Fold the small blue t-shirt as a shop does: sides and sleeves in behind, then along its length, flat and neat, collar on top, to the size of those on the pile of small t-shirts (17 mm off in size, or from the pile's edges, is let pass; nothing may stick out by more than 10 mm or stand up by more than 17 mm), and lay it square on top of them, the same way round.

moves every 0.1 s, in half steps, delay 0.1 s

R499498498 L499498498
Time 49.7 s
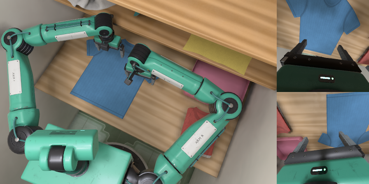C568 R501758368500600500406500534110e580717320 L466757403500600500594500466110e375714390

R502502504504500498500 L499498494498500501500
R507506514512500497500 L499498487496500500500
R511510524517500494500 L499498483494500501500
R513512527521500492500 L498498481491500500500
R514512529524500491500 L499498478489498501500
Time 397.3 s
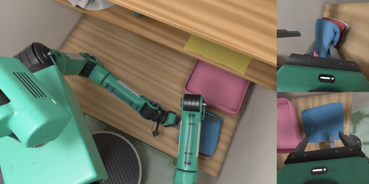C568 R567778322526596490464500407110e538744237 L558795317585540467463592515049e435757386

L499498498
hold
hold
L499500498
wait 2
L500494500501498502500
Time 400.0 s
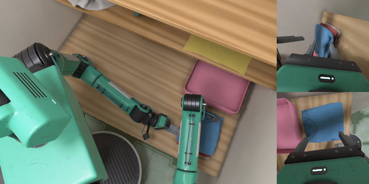C568 R567778322526596490464500407110e538744237 L547792313585541468462591515050e426759386

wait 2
L501500502
L503500507
L506500508499502498500
L506500508
L506498508
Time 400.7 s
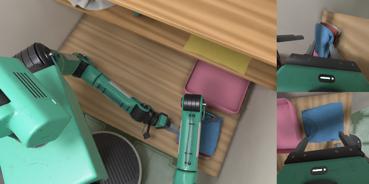C568 R567778322526596490464500407110e538744237 L548793315585541467462591515050e427758387

L505498506
L507500506
L507500506
L507498506
L507498506
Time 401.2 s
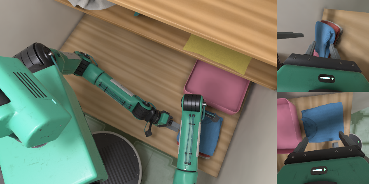C568 R567778322526596490464500407110e538744237 L551793317585540467462591515050e429757388

L509498505
L509498505
L510498502
L510500498
L509500496
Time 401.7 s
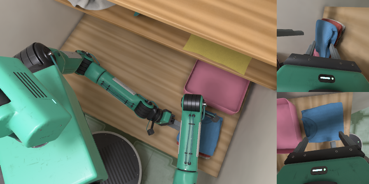C568 R567778322526596490464500407110e538744237 L553793318585540467462591515050e431756389

L510498498
L510498498
L509498496
L508500494
L508500494
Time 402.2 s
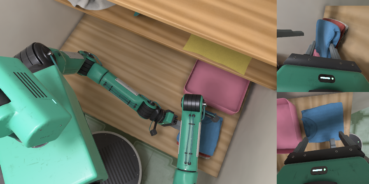C568 R567778322526596490464500407110e538744237 L556793318585540467462591515050e434756388

L508498494
L509498496
L509500496
L509500496
L508498494
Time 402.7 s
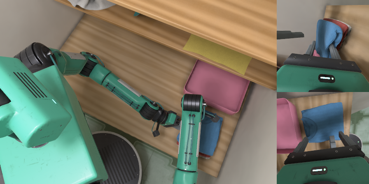C568 R567778322526596490464500407110e538744237 L559793316585540467462591515050e437756387

L508498494
L508500494
L508502494
L508504494
L507506497
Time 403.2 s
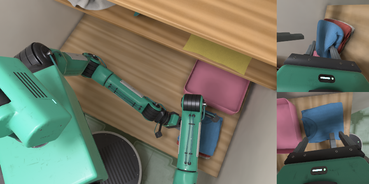C568 R567778322526596490464500407110e538744237 L562794315585540467462591515050e440757385

L505504497
hold
hold
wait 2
L499502498
hold
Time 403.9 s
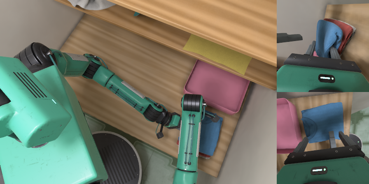C568 R567778322526596490464500407110e538744237 L563794315585540467462591515050e440757384

L499504498
hold
L499504498501498502500
L500506500
L500506500500500500500
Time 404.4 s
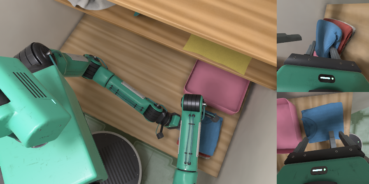C568 R567778322526596490464500407110e538744237 L563795315585541468462591515049e440757384

hold
L499498498
hold
hold
hold
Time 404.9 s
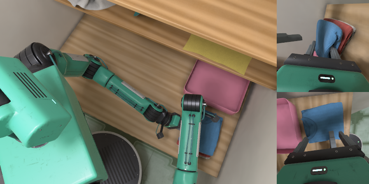C568 R567778322526596490464500407110e538744237 L563795315585541467462591515050e441757384

hold
hold
L497494499
L496488502
L493488503
L486490504
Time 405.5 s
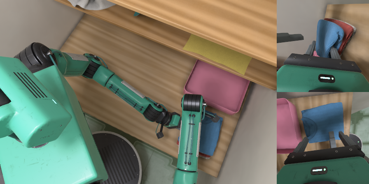C568 R567778322526596490464500407110e538744237 L563793315585541467462591515050e440756385

L482492504
L483494506
L482494504
L484496503
L484496503
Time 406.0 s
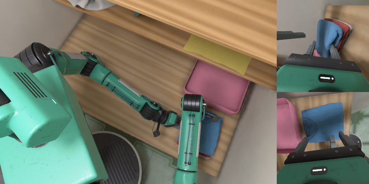C568 R567778322526596490464500407110e538744237 L558792317585541467462591515050e436756387

L484496503
L482498504
L481498502
L483498501
L483498501
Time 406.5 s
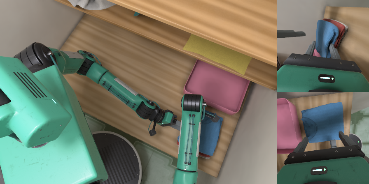C568 R567778322526596490464500407110e538744237 L554792318585541467462591515050e432756389

L484498503
L483496501
L482496500
L482498500
hold
